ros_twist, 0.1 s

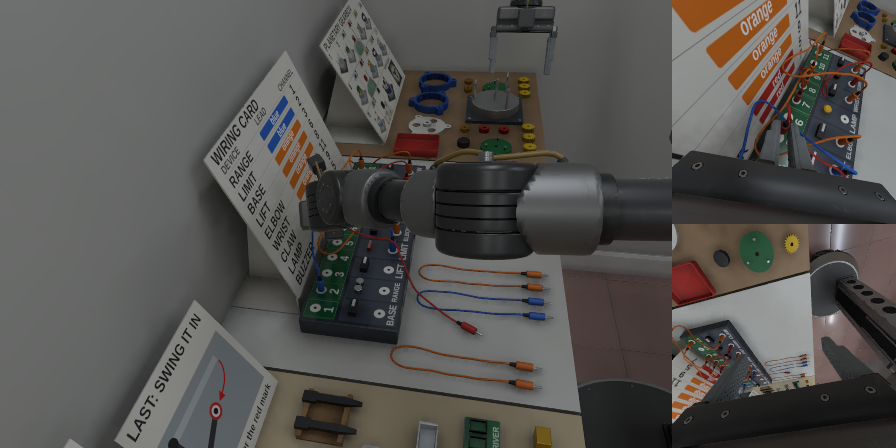R 381 -392 244, 0 42 -91, -100 0 0, 100. L 705 -12 101, 19 -69 -69, -96 -27 0, 11. Base. Camera 469 762 739, 23 -75 -63, -97 -23 -8

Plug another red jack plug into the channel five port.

right_twist: {linear: {x: 0.000, y: 0.000, z: 0.000}, angular: {x: 0.00, y: 0.00, z: 0.00}}
right_gripper: {position: 0.100}
left_twist: {linear: {x: -0.003, y: -0.005, z: -0.070}, angular: {x: 0.00, y: 0.00, z: 0.00}}
left_gripper: {position: 0.000}
cmd_vel: {linear: {x: 0.000, y: 0.000}, angular: {z: 0.00}}
